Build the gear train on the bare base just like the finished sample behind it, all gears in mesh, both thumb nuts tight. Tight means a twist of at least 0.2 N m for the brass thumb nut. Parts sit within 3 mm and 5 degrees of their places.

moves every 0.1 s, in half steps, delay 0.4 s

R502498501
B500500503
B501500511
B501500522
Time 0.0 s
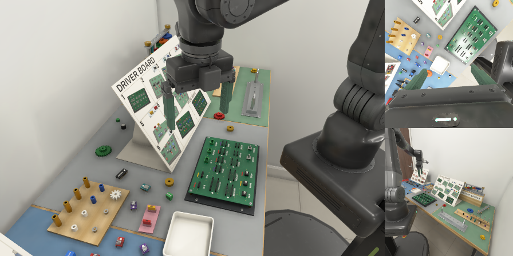C539 R499575354500600500589500545110e581477373

R501500503 B502500533
B503500543
B503501552
B504501560
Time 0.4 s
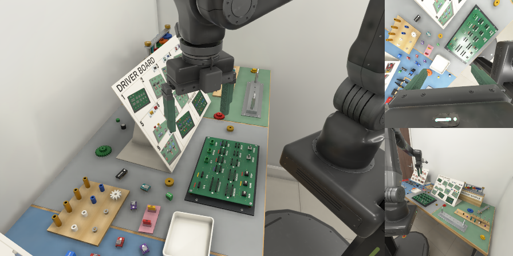C539 R500574350500600500588500548110e581477372

B504501567
B504500573
B505500577
B505501579
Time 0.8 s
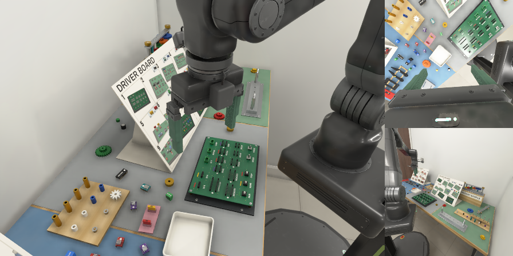C539 R503575334500600500579500561110e580477368

B505501580
B505501579
B505501576
B504501571
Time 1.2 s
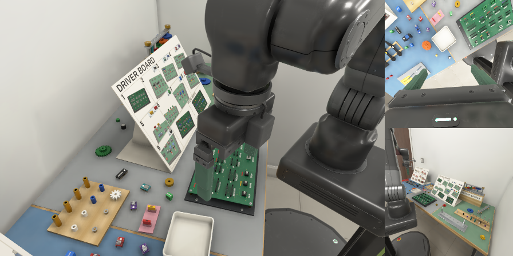C539 R512574315500600500566500575110e581477364

B503500566
B503500559
B503500551
B503501542
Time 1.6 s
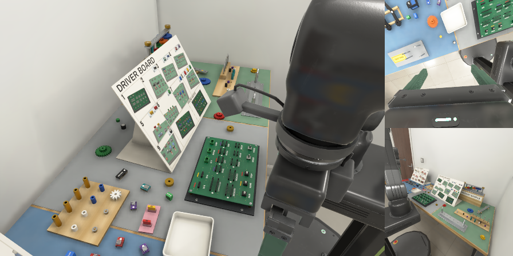C539 R528575292500600500544500590110e582477357

B502500532
B501500521
B501500509
hold
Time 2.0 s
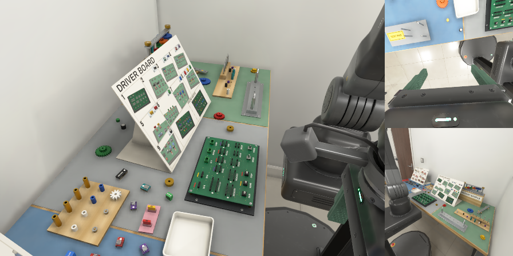C539 R541574281500600500530500596110e584477353

hold
hold
hold
R497502521
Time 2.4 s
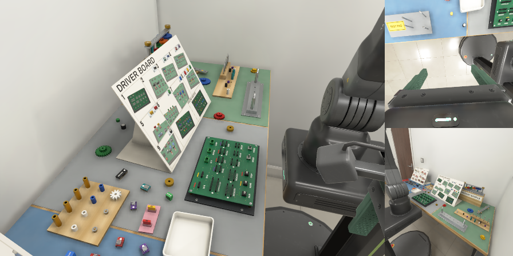C539 R544575278500600500526500597110e585477352

R494504545
R490508577
R488512601
R487514620
R485516628
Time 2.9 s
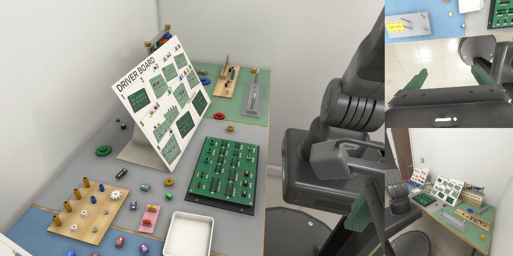C539 R543575283500600500526500597110e585476355

R485516631
R485516631
R485516631
R483516632
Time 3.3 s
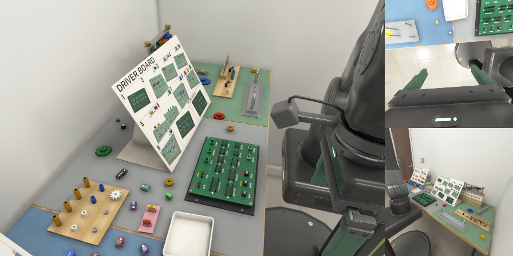C539 R540578307500600500526500597110e589474371

R483516632
R484516630
R484518630
R483518632
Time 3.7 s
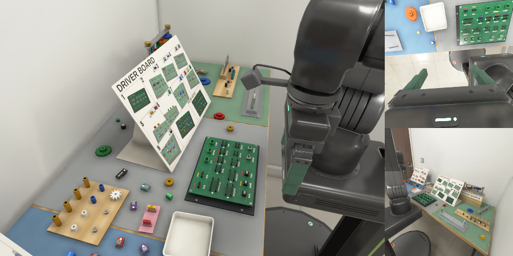C539 R537582335500600499526501597110e597474384

R484516633
R485516631
R487516632
R487518632502500501460
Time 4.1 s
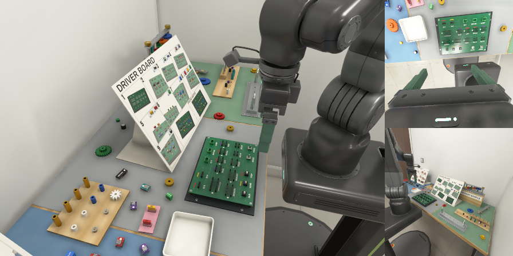C539 R534585359500600499526501597110e604474387

R489518633502500501460
R491516634504500500460
R493516633
R495516634
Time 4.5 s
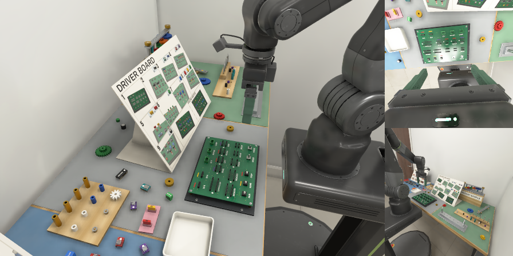C539 R531589391500600498526502597110e603474380

R497518635503500499460
R500518634503500499460
R502518633503500499460
R504516634503500499460
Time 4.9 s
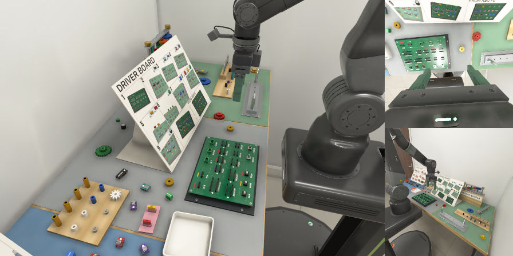C539 R530593415500600499526501597081e593473380

R504516634503500499464
R505516633
R505518633
R504518634
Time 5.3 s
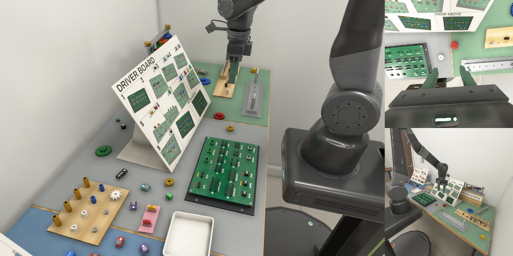C539 R531597447500600499526501596032e574476394

R502518633
R503516632
R506516631
R505516628
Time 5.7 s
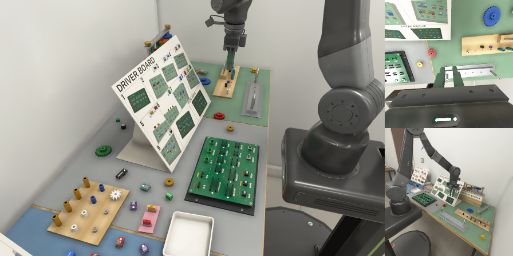C539 R532601475500600499526501596018e565483413

R504516618
R504514605
R503510586
R504508568
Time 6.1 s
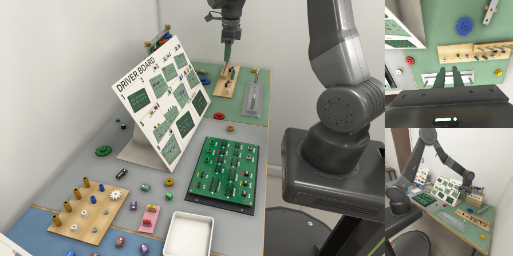C539 R533604504500600499526501597018e559493432

R502504547
R502502533
R503502520
R501500510
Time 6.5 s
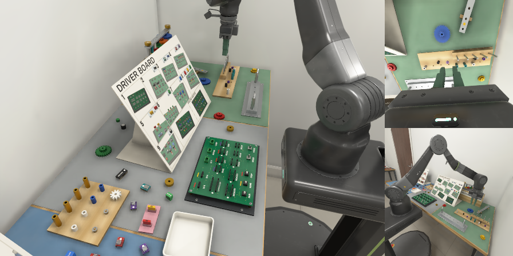C539 R533607523500600499526501597018e557504445

R501498503
R500498500
hold
hold
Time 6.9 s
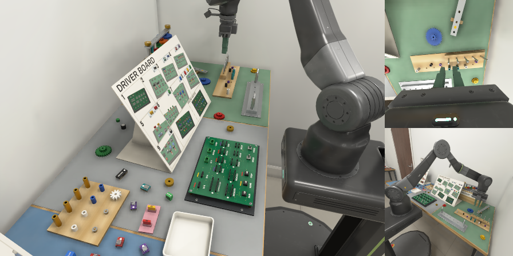C539 R533608529500600500526500597018e557507449

hold
hold
R502498496
R503496495
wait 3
R503514495
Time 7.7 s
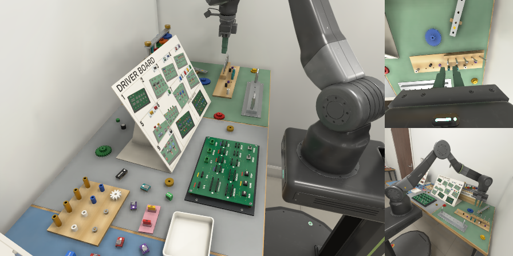C539 R533608529500600500526500597018e557507449

R505532491
R508546490
R506552494
R505554496
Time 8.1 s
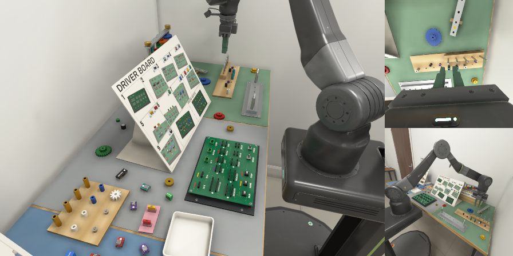C539 R534608528500600500526500597018e557507449

R502552496
R502542496
R502532496
R501520498
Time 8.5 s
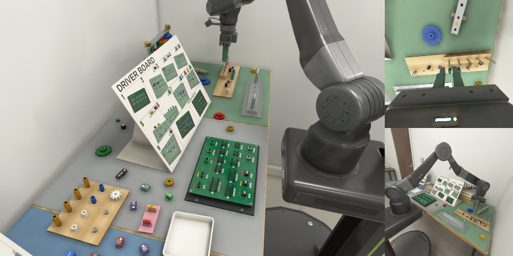C539 R535620527500600500526500597018e555511452

R501510498
hold
hold
R501498498
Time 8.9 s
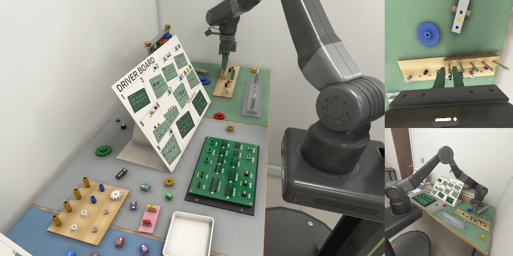C539 R535628527500600500526500597018e554514454

hold
hold
R501498498
R503498499500500500482
hold
R501498498
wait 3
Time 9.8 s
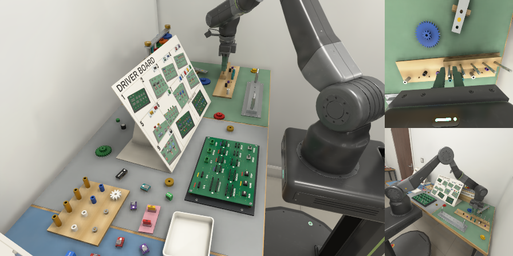C539 R535629527500600500526500597018e554515455

R501496498
R501480498
R501460498
R502434496
R503416490
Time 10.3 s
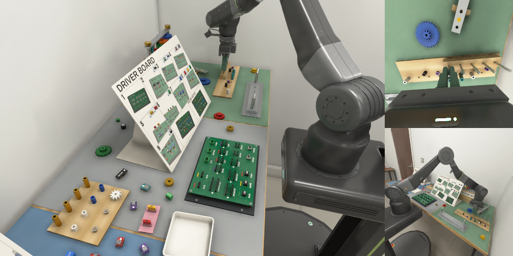C539 R535629527500600500526500597005e554515455

R509412475500502500500
R516420459500510500500
R521436436500528500500
R528450415500548500500
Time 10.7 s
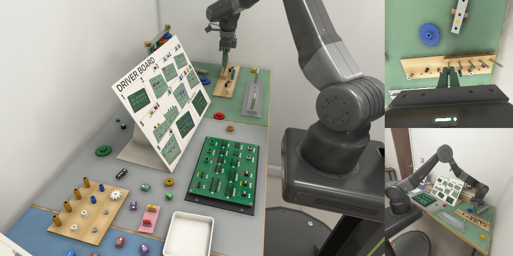C539 R535618527500600500526500597005e556509450

R533468402500568500500
R537482395498580499500
R537492395497584501500
R535496398500584500500
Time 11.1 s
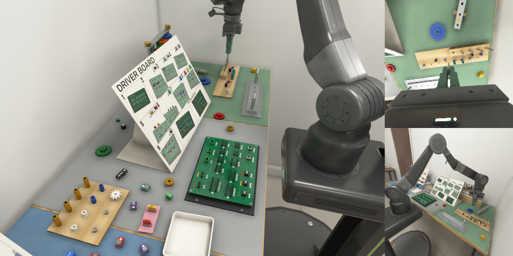C539 R538603517500600500540500592005e562496437

R534498400500584500500
R534498400500582500500
R532500404498574499500
R529502413497562501500
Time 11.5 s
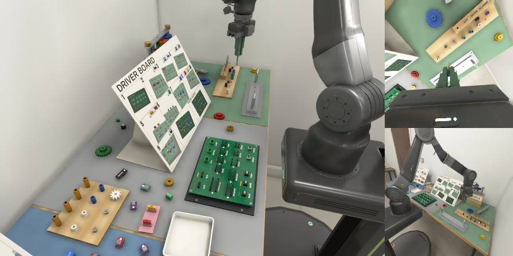C539 R546600495500600500584500554005e569485421

R523502428499546502500
R520504443500534500500
R514506458500522500500
R508506473500512500500
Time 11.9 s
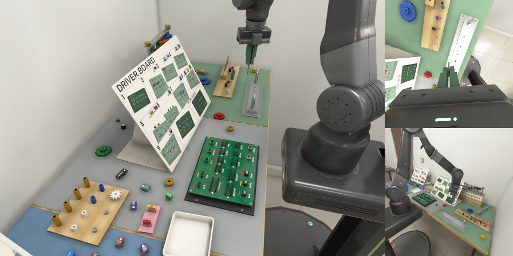C539 R552600476500600501600500505005e574480410

R504506484498506499500
R502506492498504499500
R501504498500502500500
hold
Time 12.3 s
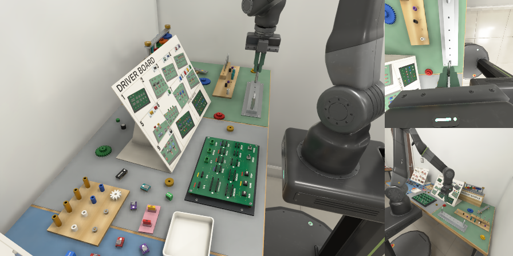C539 R557601463499600500597501476005e579477401

hold
hold
hold
hold
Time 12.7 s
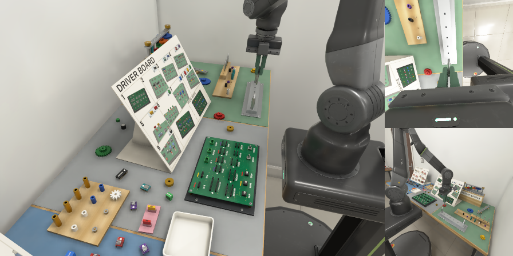C539 R557602462500600500597500474005e578477401

hold
R499500497
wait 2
R500500500
hold
R500502500
R502516505
R503534511
R503556511
R502568505
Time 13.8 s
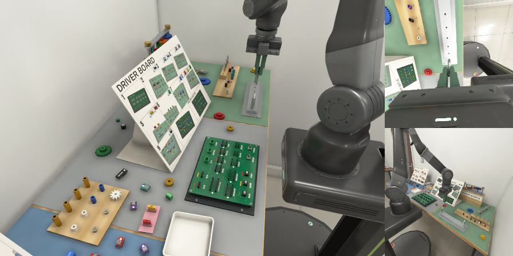C539 R557602462500600500597500474005e578477402

R502564501
R500552500
R501536498
R499526497
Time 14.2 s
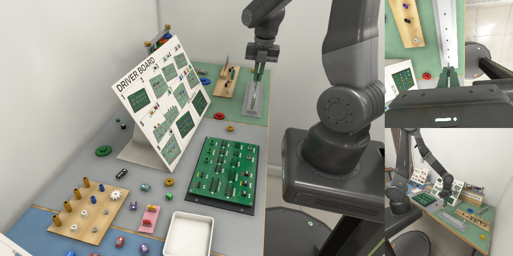C539 R558612464500600500597500474005e575479408

R499516497
R501508498
R501502498
hold
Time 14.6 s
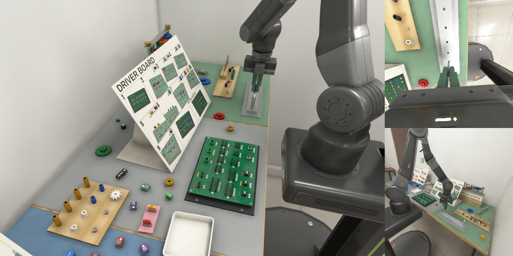C539 R558622465500600500597500474005e569484418

hold
hold
hold
R501500498
hold
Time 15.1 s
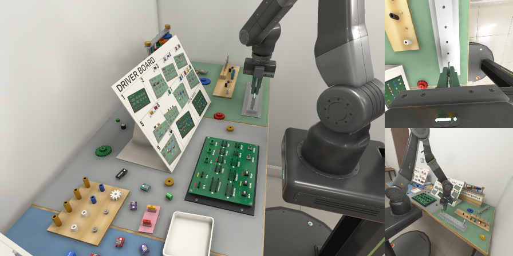C539 R558624464500600500597500474005e567485420

R499504497
R499508497
R501510498
R501510498
R501510498
R501512498
R501510498
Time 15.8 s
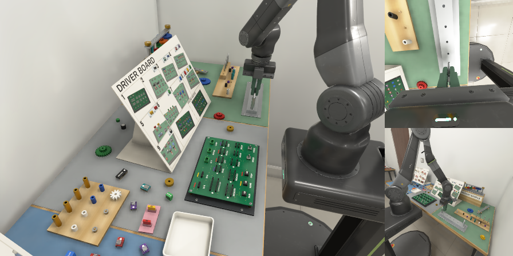C539 R557625464500600500597500474005e566485421

R501510498
R499510497
hold
hold
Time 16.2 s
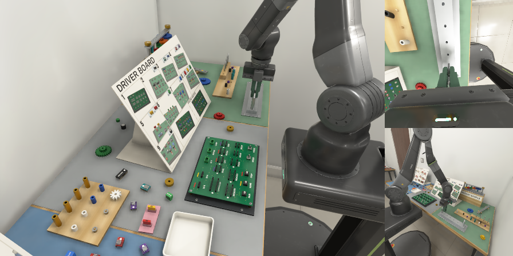C539 R558628464500600500597500474005e565487423

hold
hold
hold
hold
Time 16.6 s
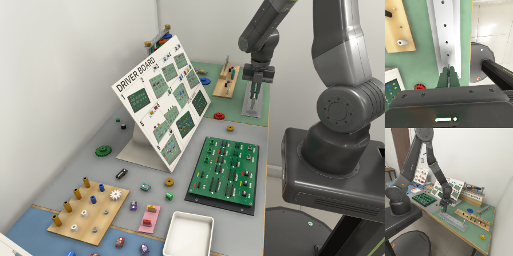C539 R558630464500600500597500474005e564488424

hold
hold
R501500498500500500513
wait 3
R501490498
R500472500
R497452505500498500500
R494438519500496500500
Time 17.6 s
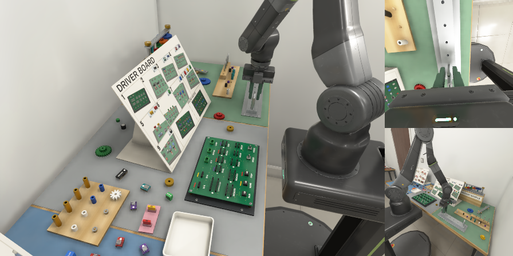C539 R558630464500600500597500474018e564488424

R489436542500484500500
R480446569500466500500
R472462594500448500500
R466478612500432500500
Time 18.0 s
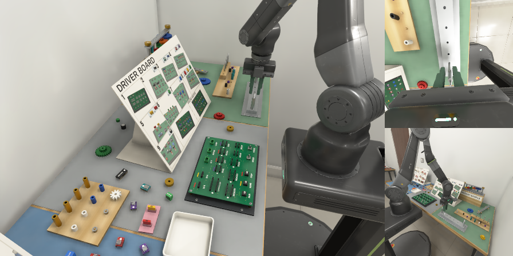C539 R557621466500600500597500476018e569484418

R465488618500420500500
R465494618500414500500
R464498617502412501500
R466500616502412501500
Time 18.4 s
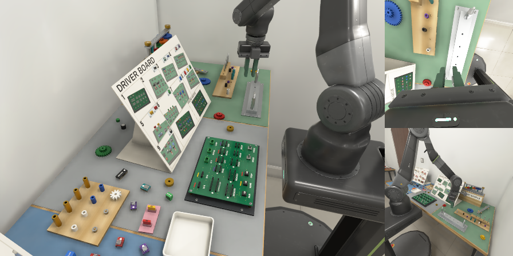C539 R552612482500600500600500505018e569484420

R466502612502416501500
R469504602502428501500
R474510589503444499500
R480514569503460499500
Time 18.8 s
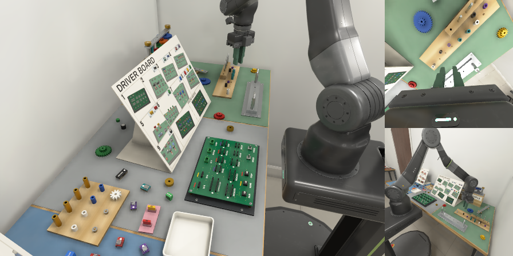C539 R544611511500600499572501570018e562497440

R485518549502472501500
R492520527502482501500
R498520512502490501500
R501514503
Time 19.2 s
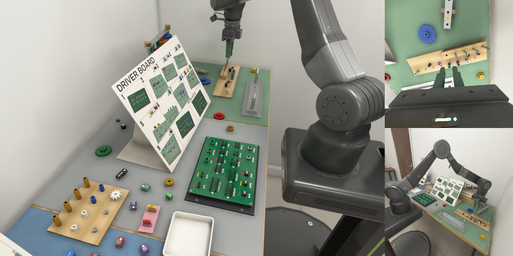C539 R538614531500600499535501594018e558510452

R501508498500498500500
hold
hold
hold
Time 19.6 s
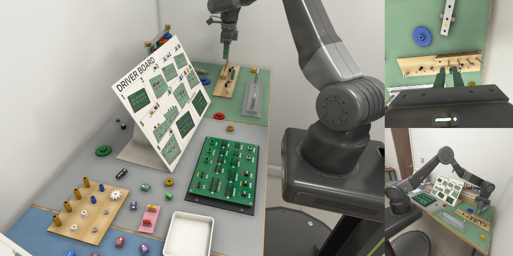C539 R536618535500600500527500596018e557515456

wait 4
R502496496
hold
R504498497
hold
hold
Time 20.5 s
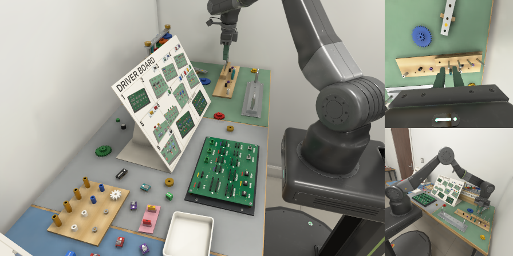C539 R536618535500600500526500597018e556515456

R499510497
R499524497
R501534498
R501532498
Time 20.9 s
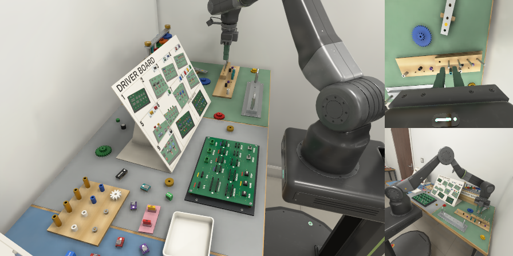C539 R537618535500600500526500597018e556515456

R501528498
R502522496
R502512496
R501506498
